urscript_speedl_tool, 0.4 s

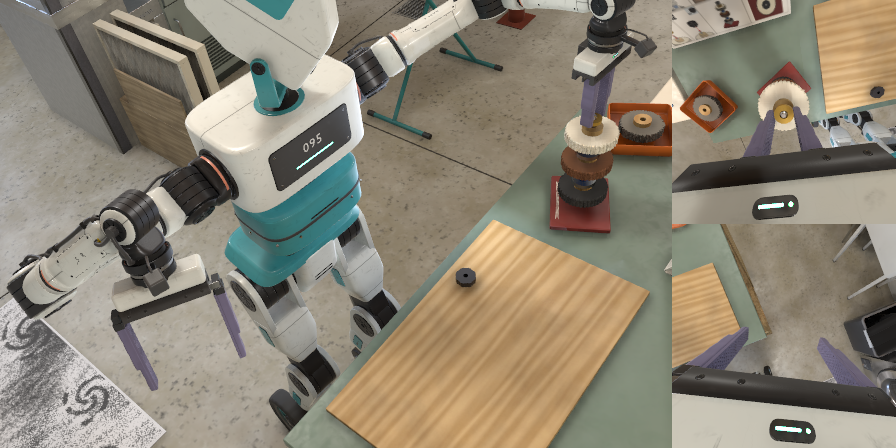R -345 827 520, 11 94 -32, -95 0 -32, 128. L 395 895 1074, 0 100 0, -73 0 -69, 35. Camera 1166, -11 72 68, 99 15 0

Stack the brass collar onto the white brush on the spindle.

speedl(in_tool([0.000, 0.000, 0.000, 0.00, 0.00, 0.00]), a=5) # right
rq_move(0) # right
speedl(in_tool([-0.003, 0.000, 0.023, 0.00, 0.00, 0.00]), a=5) # left
rq_move(198) # left
